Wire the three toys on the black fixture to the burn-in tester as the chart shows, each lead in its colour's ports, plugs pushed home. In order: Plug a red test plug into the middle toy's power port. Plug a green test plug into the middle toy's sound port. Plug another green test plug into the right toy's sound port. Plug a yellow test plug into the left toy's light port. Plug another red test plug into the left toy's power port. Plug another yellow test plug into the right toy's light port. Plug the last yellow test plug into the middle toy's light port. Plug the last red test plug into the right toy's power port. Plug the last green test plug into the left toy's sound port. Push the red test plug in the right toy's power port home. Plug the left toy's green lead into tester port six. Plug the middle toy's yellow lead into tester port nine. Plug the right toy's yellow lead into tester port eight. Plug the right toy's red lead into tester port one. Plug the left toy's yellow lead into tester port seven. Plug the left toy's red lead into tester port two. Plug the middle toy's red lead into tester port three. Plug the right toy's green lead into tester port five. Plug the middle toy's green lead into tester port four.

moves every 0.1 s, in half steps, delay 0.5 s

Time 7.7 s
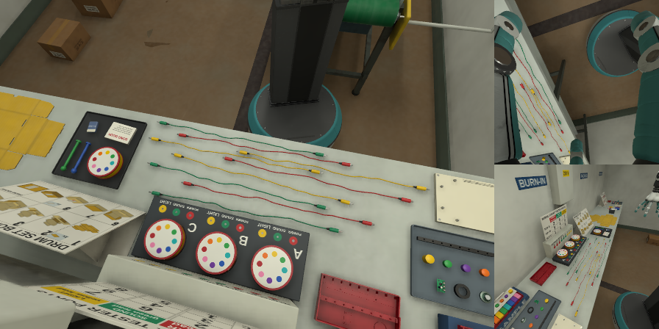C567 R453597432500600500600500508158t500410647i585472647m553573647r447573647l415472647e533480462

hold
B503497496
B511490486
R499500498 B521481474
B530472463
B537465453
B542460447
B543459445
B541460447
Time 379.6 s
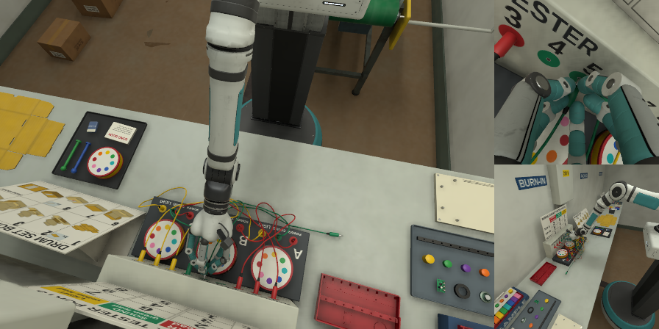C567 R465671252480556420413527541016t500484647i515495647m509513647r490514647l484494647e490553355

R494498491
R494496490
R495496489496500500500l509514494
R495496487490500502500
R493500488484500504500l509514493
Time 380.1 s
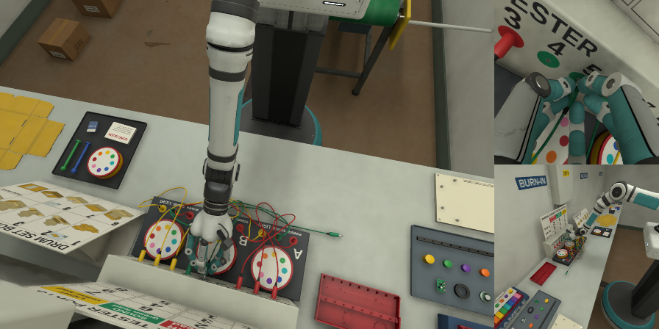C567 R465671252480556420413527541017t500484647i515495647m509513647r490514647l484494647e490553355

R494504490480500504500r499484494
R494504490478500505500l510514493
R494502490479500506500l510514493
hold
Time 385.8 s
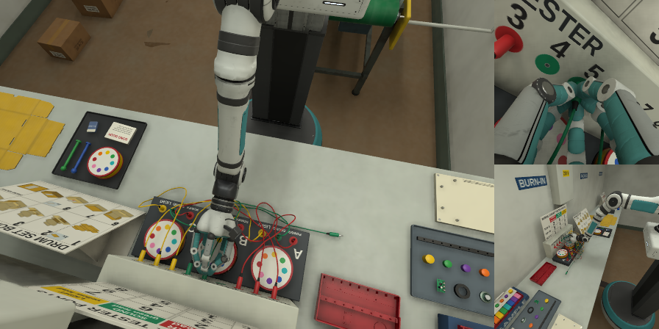C567 R465673250476528407409526532006t500490646i510497646m505510647r492510647l489497647e490567352

R501502513t500490500i510496500m507507499r497507498l493497498
R502496516t500487500i512495500m508509499r494510498l489496498
R503492514t500490500i511496501m507508500r494509500l490496500
R502488510i506498501r497505501l494498501
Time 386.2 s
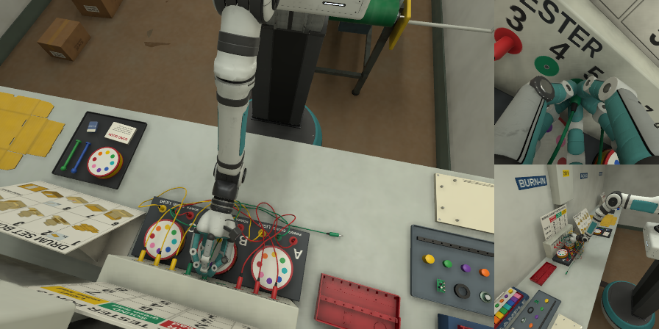C567 R465673250476528407409526532011t500488646i511497646m506512647r490512648l486496648e490567352

R500482504i503499501
R499476503m501500500
R498472501r500499500
R500470504500498500500
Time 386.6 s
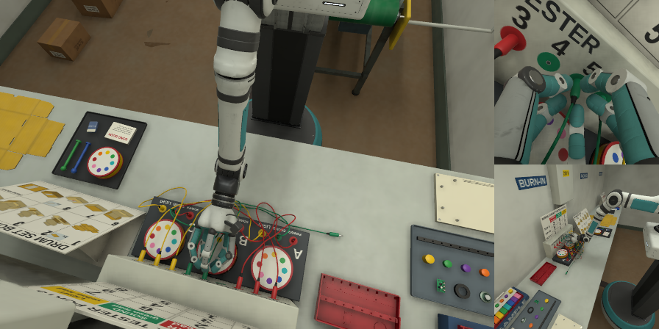C567 R466671253476528407409526532028t500477646i520494645m512518646r487518645l479493645e490565353

R503470512
R511466521503492501500
R525462531508486503500
R550466538511476506500
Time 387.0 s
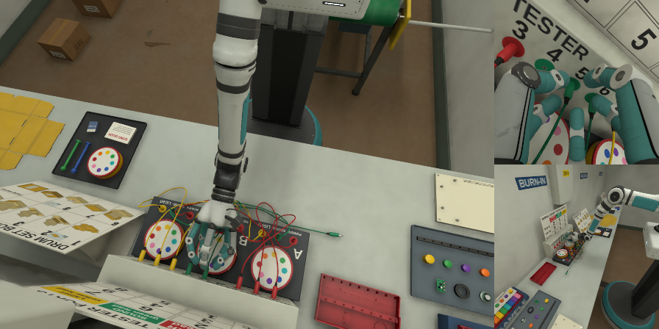C567 R467666255476528407409526532036t500474646i524492646m515521647r485522646l475492647e490559354

R575476541514468507500
R586484541516464508500
R589488539518464508500
R589492537518464508500
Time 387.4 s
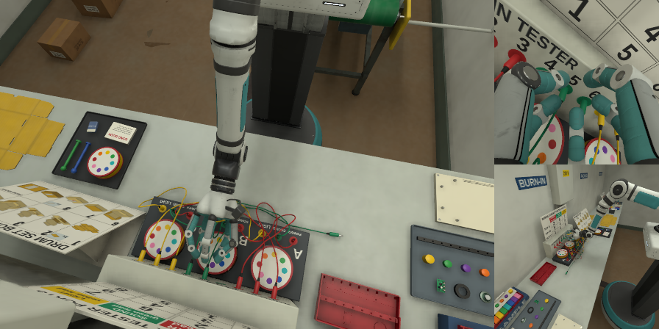C567 R469658259479529407407525528036t500474646i525492647m515521647r485521646l475492647e490550356

R589496533518462508500
R587504527518462508500
R589512522518460508500
R587520517518460508500
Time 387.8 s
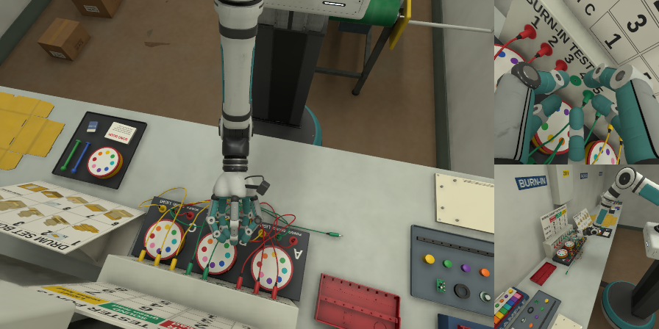C567 R486652269499539408402516508036t500474646i525492647m515521647r485521646l475492647e493537361

R584526511518460508500
R581534504518460508500
R579542498519460510500
R577552493519460510500
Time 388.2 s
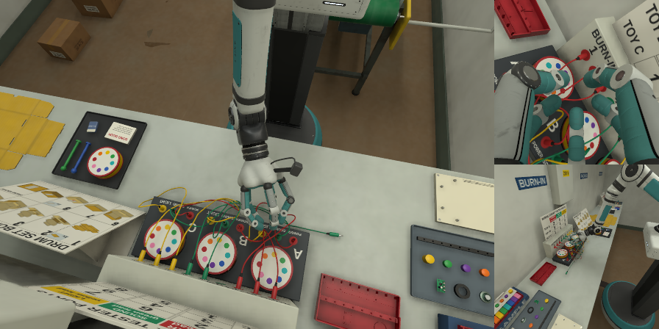C567 R507652277520551416402510483036t500474646i525492647m515521647r485521646l475492647e498527365

R576556486518460508500
R575560483518462508500
R570564482519462510500
R567570484518462508500
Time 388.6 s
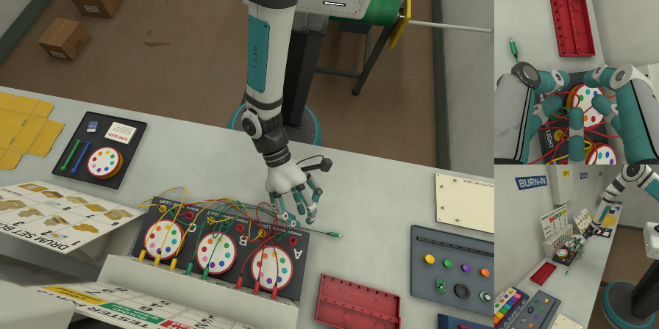C567 R524657280536562430409508459036t500474646i525492647m515521647r485521646l475492647e503527364

R560574484518464508500
R541574490514470507500
R522570495511476506500
R507558497508484503500
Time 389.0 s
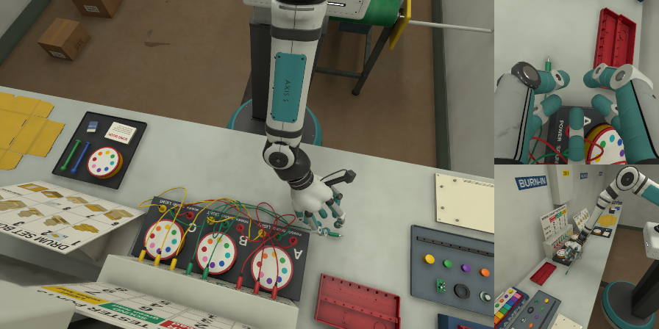C567 R544671279550574456426510433036t500474646i525492647m515521647r485521646l475492647e510536358

R498542496503490501500
R497522497501496502500
hold
hold
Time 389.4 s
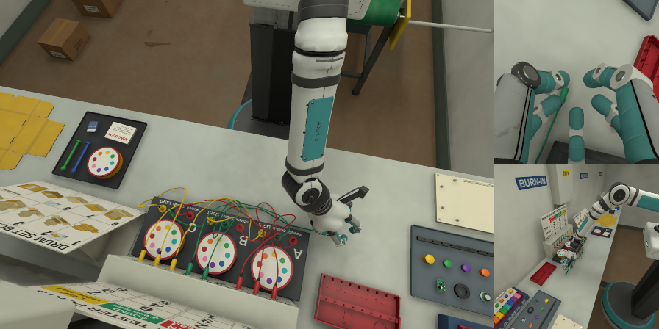C567 R556686277553582478444515418036t500474646i525492647m515521647r485521646l475492647e517552351

R497504499
hold
hold
hold
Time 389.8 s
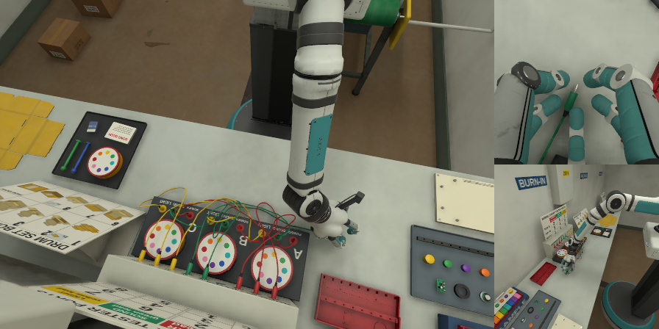C567 R557693277553583484450516415036t500474646i525492647m515521647r485521646l475492647e518562349

R497502499
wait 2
R497504499
hold
R496506495501500497500
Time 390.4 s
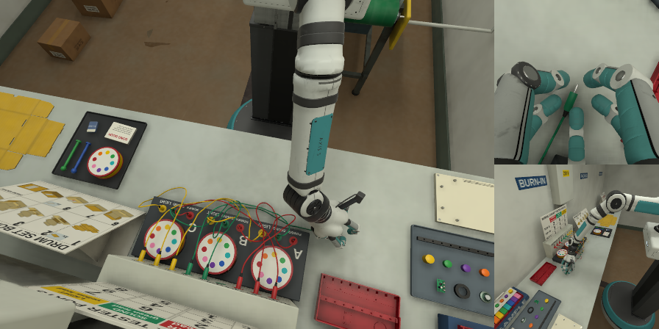C567 R557693277553583484449516415036t500474646i525492647m515521647r485521646l475492647e518562349

R495512487501502497500
R495520483502502499500
R497526486502502499500
R497526493
R496520495
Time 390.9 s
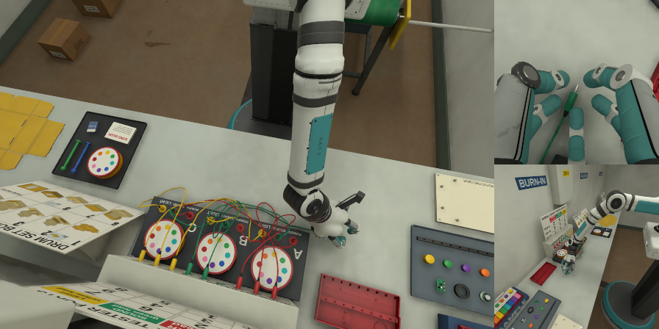C567 R557693277553583484450516415036t500474646i525492647m515521647r485521646l475492647e518562349

R498512501
R500506506
R502504514
R502504521
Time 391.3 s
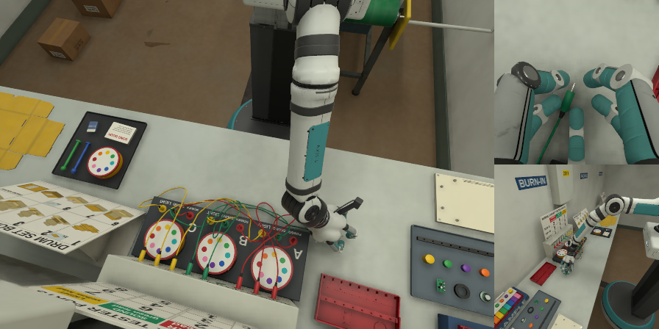C567 R557697275554583484449518416036t500474646i525492647m515521647r485521646l475492647e517567348

R504504526
R504502526
R505502522
R502504516
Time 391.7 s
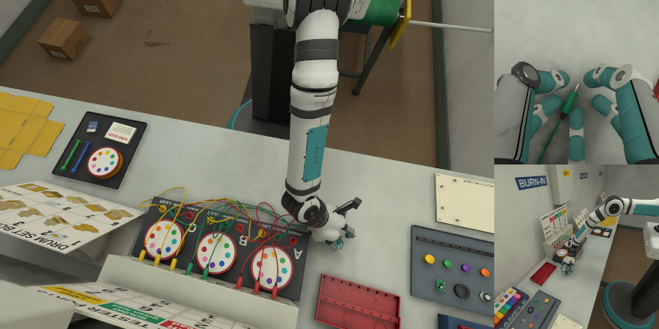C567 R557699275554583484448518416036t500474646i525492647m515521647r485521646l475492647e517569348

R501500508501500497500
R498494501
R496488500498502494500
R493484503495504489500
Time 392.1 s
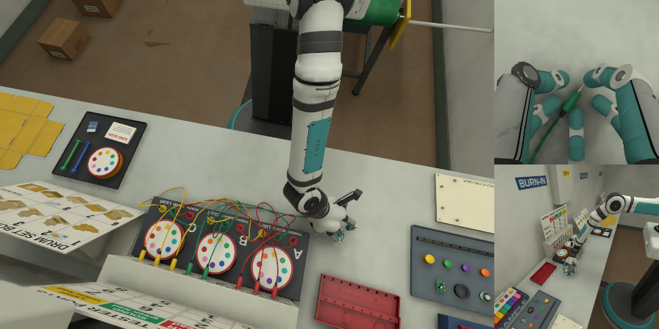C567 R558699281554583484448517416036t500474646i525492647m515521647r485521646l475492647e518565348

R488484507496506484500
R483486511494508481500
R483490511495508483500
R489496509497504486500
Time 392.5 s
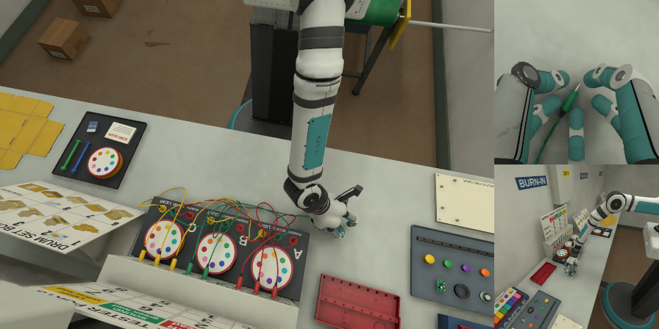C567 R559697283555582484448518416036t500474646i525492647m515521647r485521646l475492647e518563349

R493500503496502491500
hold
hold
hold
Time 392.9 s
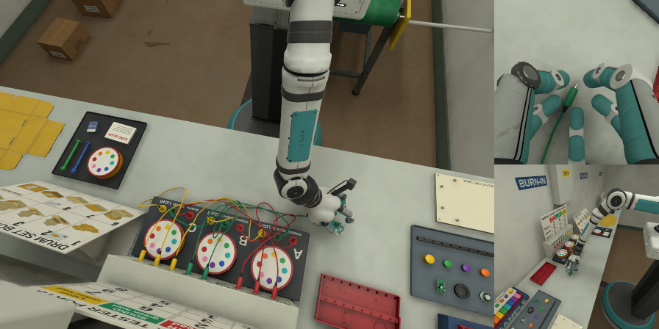C567 R557693286563574477446521418036t500474646i525492647m515521647r485521646l475492647e514560349

R502510488500496500500
R507518480501492502500
R507526480
R503530486502496499500
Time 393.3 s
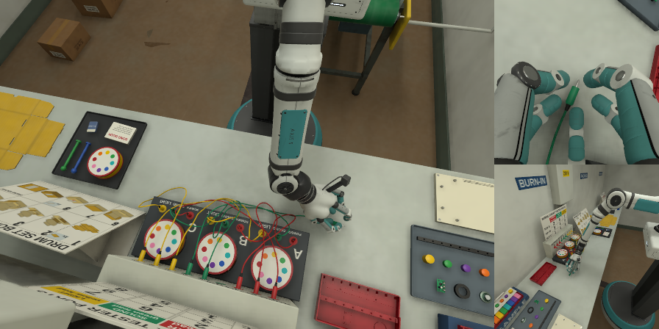C567 R556692286567570475446522419036t500474646i525492647m515521647r485521646l475492647e512560349

R498526494
R496518495
R497510497
hold
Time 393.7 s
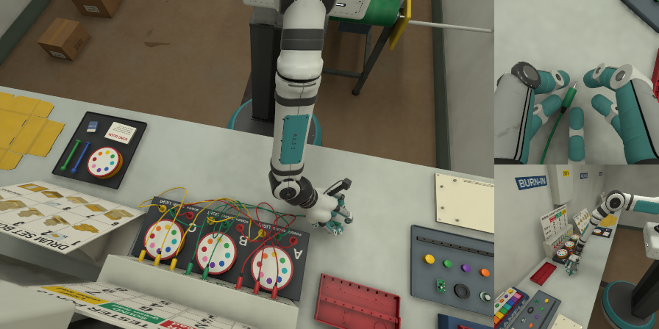C567 R557694284567571477449522417036t500474646i525492647m515521647r485521646l475492647e512563349

Rr499501501
hold
Rt500501500i498500500m499499500r499500501l500501500
R499508498t500505500i495501500m497496500r501497501l503502500
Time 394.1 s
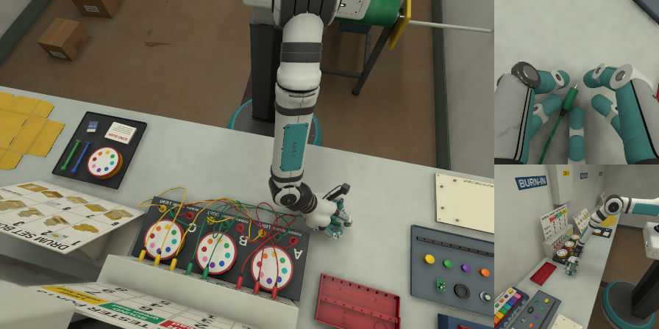C567 R557698283567571479450523416035t500474646i525492647m515521647r485520646l476492646e512568348

R498512496t500508500r502497500
R497514497t500504500i495502500m497496500r502497501l503502501
R497512499t500504500i495502500m497496500r501497501l502502501
R499510498t500503500i495502500m497496500r500497501l502503501
Rt500501500i498501499m499499499r498499500l499502500
R499498498t500504498i494502497m496495497r501495498l503504498
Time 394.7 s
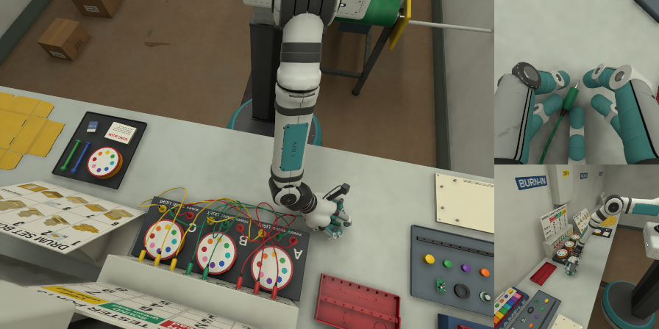C567 R557699283567571479450522416032t500475646i523492647m515520647r487519646l478492646e512568348

R498486496t500507496i490503494m493491494r504491495l508506495
R498474496t500509495i487504493m492489493r506487493l512506493
R497468499t500507497i491503495m494492495l511506494
R497476499t500504498
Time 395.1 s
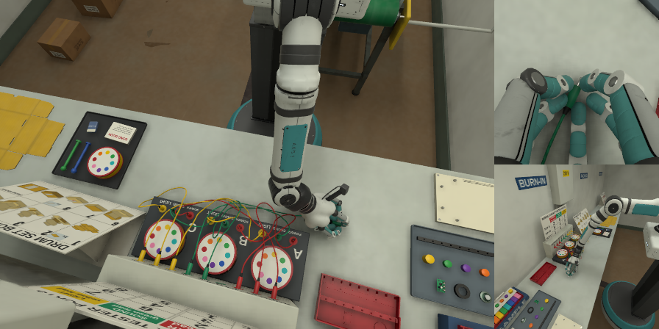C567 R557700283567571479450522416021t500481646i518494647m512516647r492515646l484492646e512570348

R499488498500500500500r503490495
R498496496
hold
hold
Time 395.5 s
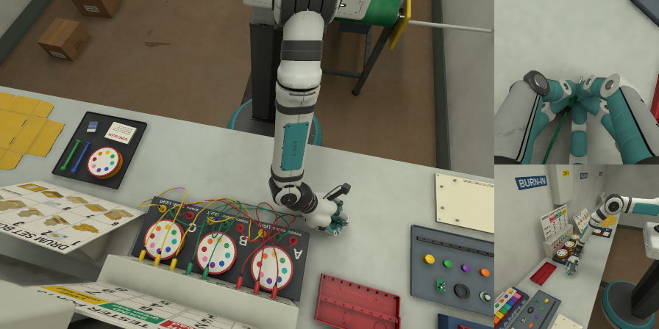C567 R557697283567571479450522416009t500488643i510496643m506509643r494514645l487493644e513566348

hold
R493512499
R489522500500502500500
R491528499
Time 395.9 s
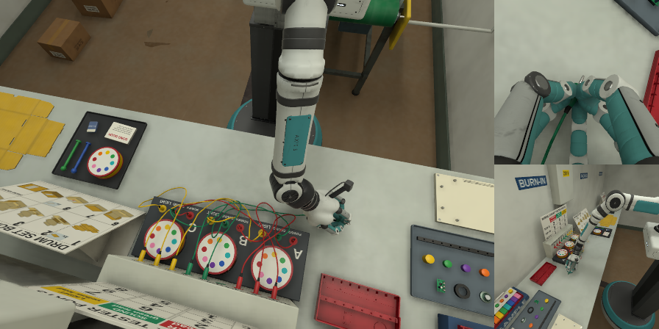C567 R557692283567571478450522416008t500488643i509497643m506508643r495513645l488492644e513562349

R493528499
R495524498
R497518497
hold
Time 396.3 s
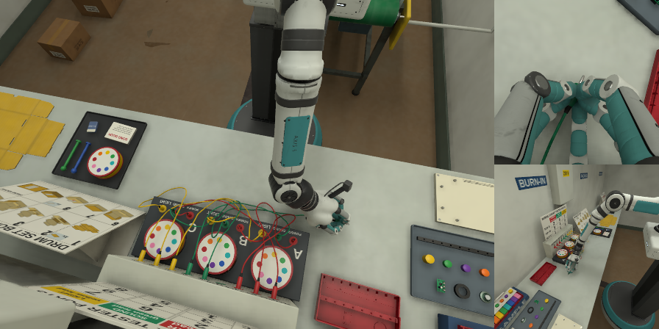C567 R557694283567571478450522417008t500488643i509497643m506508643r495513645l488492644e512563349

hold
hold
hold
hold
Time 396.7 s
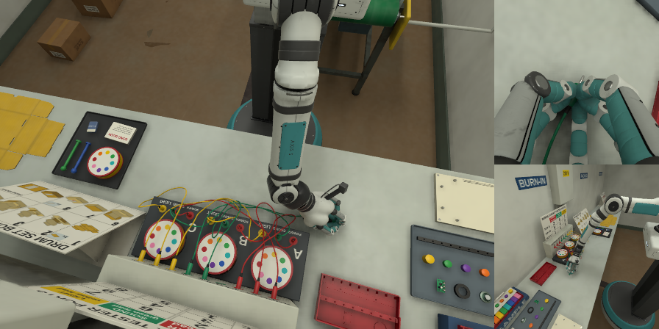C567 R556698284567571478449522417008t500488643i509497643m506508643r495513645l488492644e512567348

Rt500499500i499501499m500499499r500494497l503505497
Rt500492502i509498502m505507502r495502500l494502501
Rt500487503i515496504m509512504r491507502l488500502
Rt500488503m508512504r490507502l488500503
Rr491507502l490499502
Rr495504501
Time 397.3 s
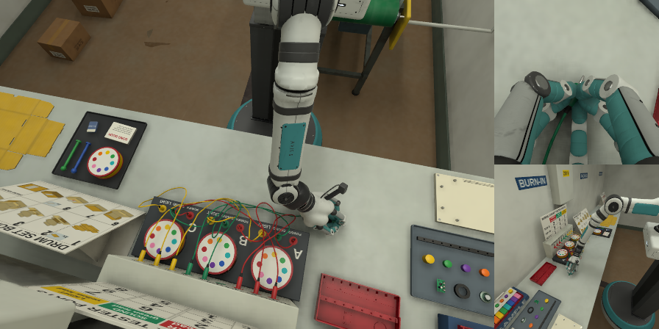C567 R556699284567571478449522417008t500488643i509497643m506508643r495513645l488492644e512568348

R497506499i502499500m501501500r496504501
Rl495500501
Rr496504502l494500502
R497504499
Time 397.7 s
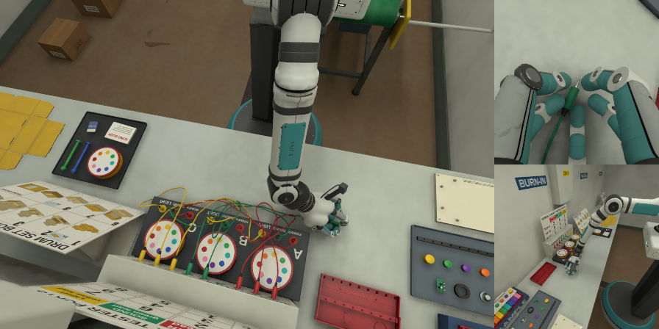C567 R556699284567571478449522417031t500475647i522493646m514519646r487519646l479492646e512568348

R497492499r495504502
R496480502l494499502
R499474507r499500501l499500500
R501474513499498498500r502498500l503500499
R502486510r503498499
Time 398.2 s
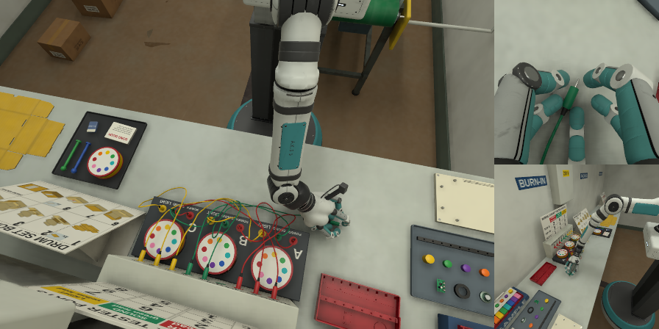C567 R556699284567571478449522417035t500474647i525492646m515521647r486520646l477492646e512568348

R499498503
hold
hold
hold
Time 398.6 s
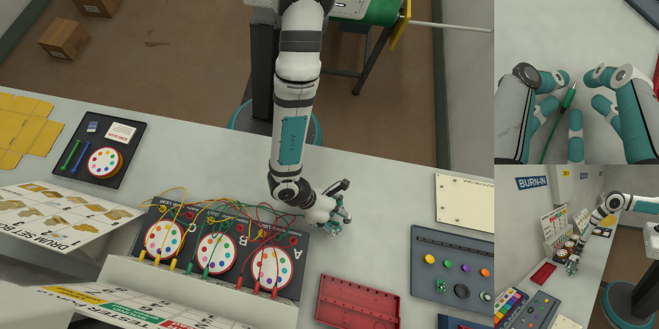C567 R556694285567571478449522417038t500474647i525492646m515521647r482524647l471492648e512563349

R497510488500498500500
R497520482500496500500
R498528486
R498530490500498500500
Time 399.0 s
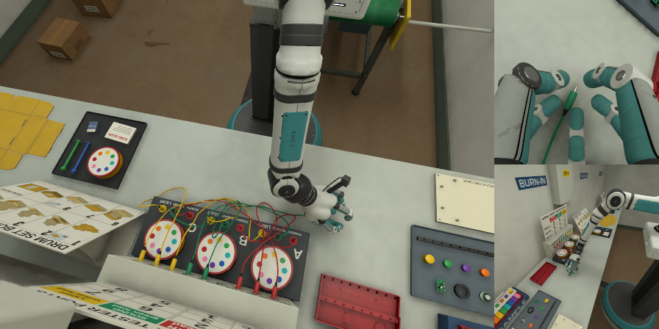C567 R556692286567570478450522416036t500474647i525492646m515521647r484522647l474492647e512561349

R498526494
R498518496
R497512499
Rr499500501
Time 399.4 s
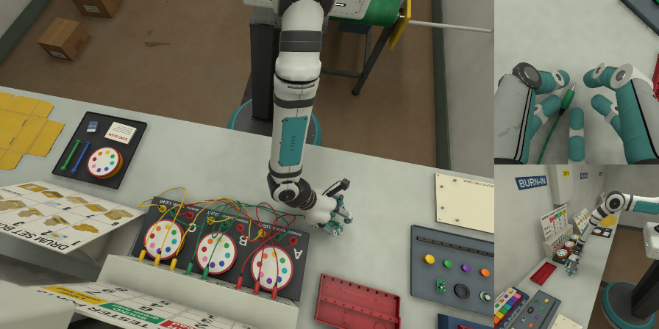C567 R556695284568571479451522415036t500474647i525492646m515521647r484522646l475492647e512563349

hold
hold
R498508496t500504500i497501500m498497500r499498501l501501501
R500510494t500506500i494502500m497496500r501496501l504503501
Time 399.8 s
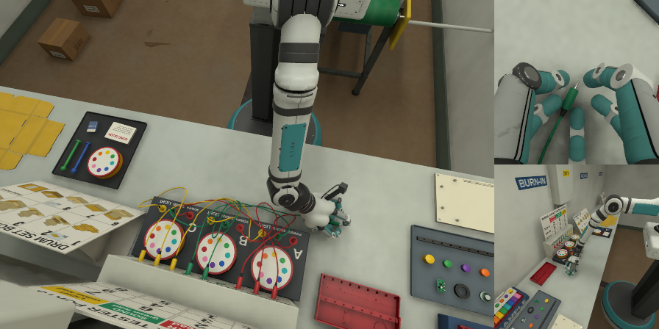C567 R556699284568571480452522415035t500474647i525492646m515521647r486521646l477492646e512568348

R500514496i494502500m497496500l502502501
R499514498t500506500m497496500r501497501l502502501
Rt500505500i495502500m497496500r501497501l502503501
R499508498t500503499i497501499m498497499r499498500l500503500
R499498498t500506497i491503496m495493496r502493497l506505497
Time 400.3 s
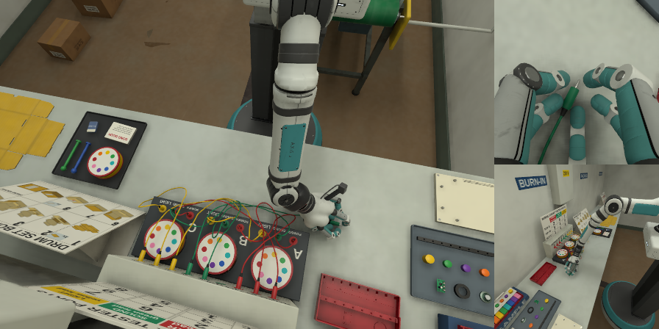C567 R556699283568571480452522415033t500475647i524492646m515520647r487520646l478491646e512569348

R500488500t500501500i498500500m499498500r498498501l500503501
R499474498i500500501m500500501l500503501
R499468498r497498501l499504501
R499476498r498496500
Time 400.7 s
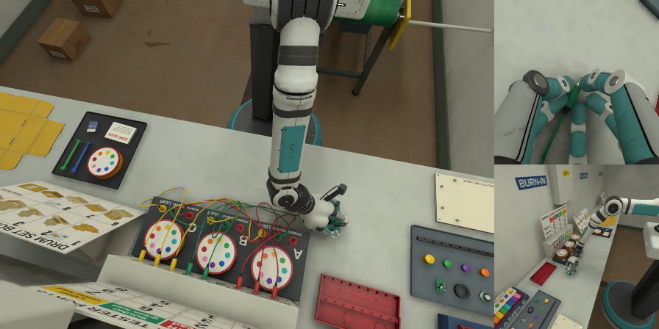C567 R556700283568571480452522415019t500483647i518494647m511515647r492515646l485492646e512570348

R498488496r498496499l501504499
Rr499495499l502504499
R497500497r499495498
Rr499494498l503505499
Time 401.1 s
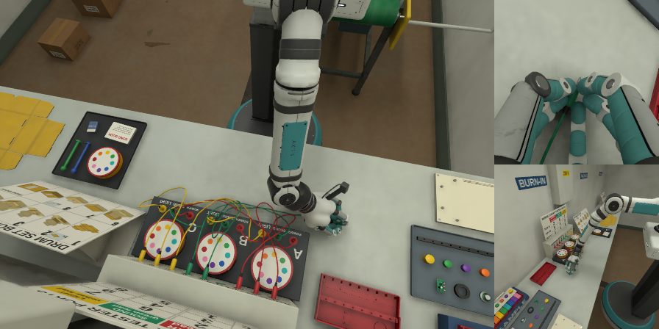C567 R556696283568571479452522415017t500484647i514495646m509513646r491516648l484493647e512567348

Rl503505498
Rr499494498
Rr500494497l504506497
R500488506r500493497
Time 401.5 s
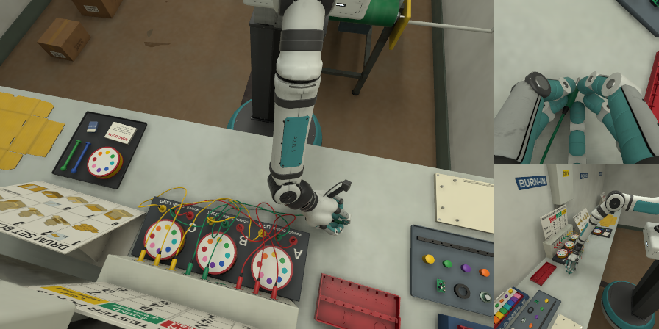C567 R557693283568571480452522415017t500484647i515495646m509513647r490515648l483493648e512563349

R501464519
R497454546500502500500r499493497l504507497
R489460578500506500500
R479480597499508498500r499492497
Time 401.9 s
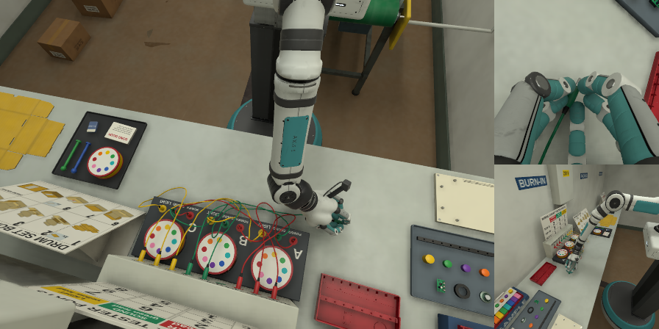C567 R556692283568571480452522415017t500484647i515495646m509513647r490515648l483493648e512563349

R470502607499510498500l504507497
R464516608499512498500
R460520605499512498500r499491497l504508496
R450514600499516498500
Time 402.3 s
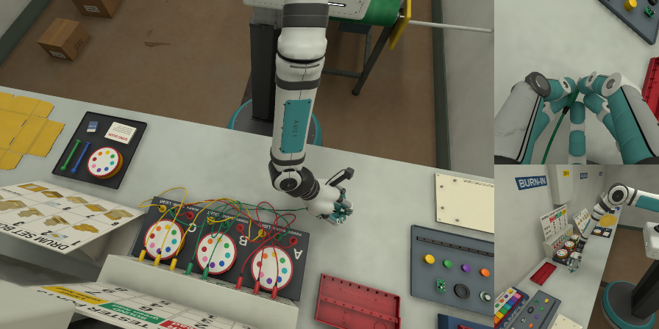C567 R557685291567571478450521416017t500484647i515495646m509513647r491515647l484494647e512554351

R437504595498522496500
R424490583498526496500
R414478570497528497500r499490497l504509497
R408470555497530497500
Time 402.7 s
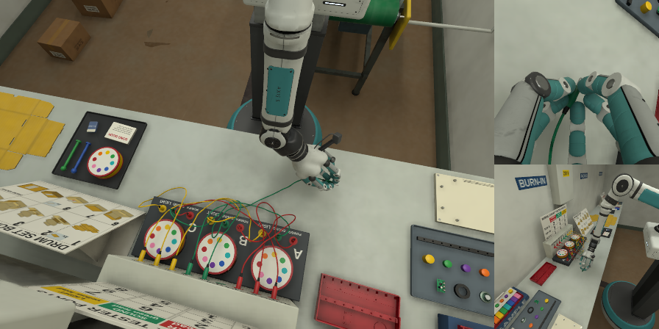C567 R551684312566570472444521419017t500484647i515495646m509513647r491515647l484494647e507543355

R405464538497532497500
R407460516496536495500r498490497
R411456493496538495500l505510497
R418456468496538495500r498490496
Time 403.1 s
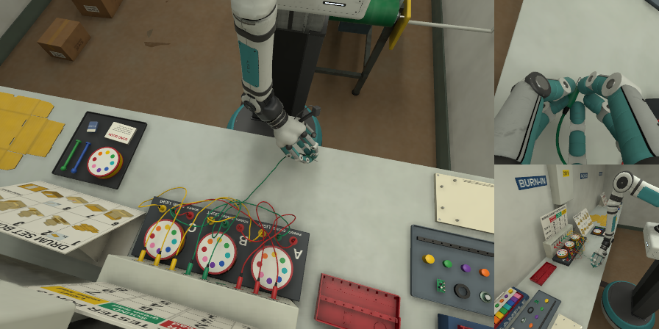C567 R536683335561568459431521431017t500484647i515495646m509513647r491514647l484494646e494541358

R424460447496538495500
R434462428496538495500r498489496l505510496
R444462410497536497500r498489496
R456466401495536498500l506511495
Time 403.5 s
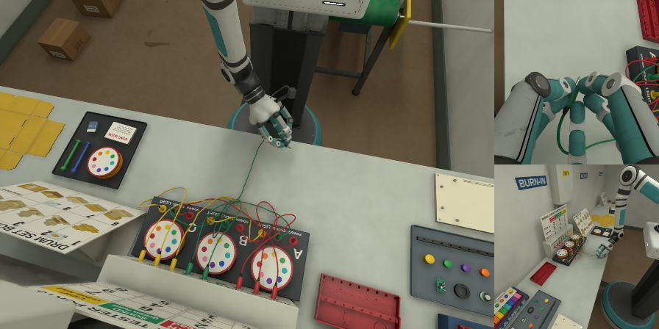C567 R518675342552565444417520447016t500484647i515495646m509513647r491514647l484494647e476535369

R461474399494534496500
R460482395496534495500
R461486393497534497500r498488495
R465494393495532498500
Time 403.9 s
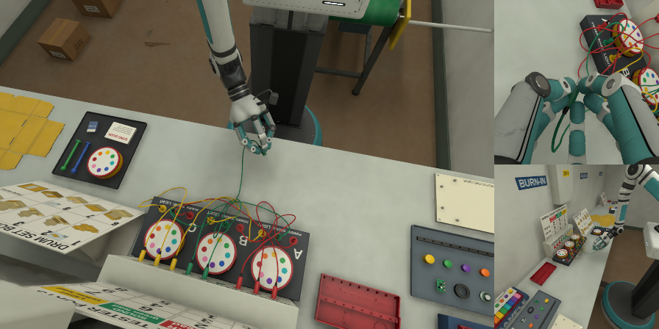C567 R500664329533561428406522475016t500484647i515495646m509513647r491514647l484494647e475527376

R470502394495532498500
R473514392497532497500
R477524391497530497500l506512495
R477532391497528497500r497488496
